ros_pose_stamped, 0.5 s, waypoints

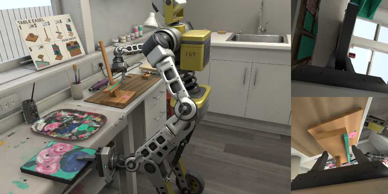R 438 -57 102, -19 56 -81, -98 -8 17, 75. L 235 569 13, 94 35 -1, 1 0 100, 21. Base. Camera -344 1146 617, 40 -82 -40, -91 -42 -4
right_pose: {position: {x: 0.4383, y: -0.0574, z: 0.1022}, orientation: {x: -0.683, y: 0.662, z: 0.275, w: 0.141}}
right_gripper: {position: 0.0750}
left_pose: {position: {x: 0.2348, y: 0.5686, z: 0.0129}, orientation: {x: 0.406, y: 0.581, z: 0.579, w: 0.403}}
left_gripper: {position: 0.0215}
base: {forward: 0.0000, left: 0.0000, turn_left: 0.000}

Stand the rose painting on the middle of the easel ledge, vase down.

right_pose: {position: {x: 0.4350, y: -0.0908, z: 0.1746}, orientation: {x: -0.722, y: 0.625, z: 0.262, w: 0.142}}
left_pose: {position: {x: 0.2532, y: 0.5561, z: 0.0628}, orientation: {x: 0.396, y: 0.551, z: 0.582, w: 0.447}}
left_gripper: {position: 0.0004}
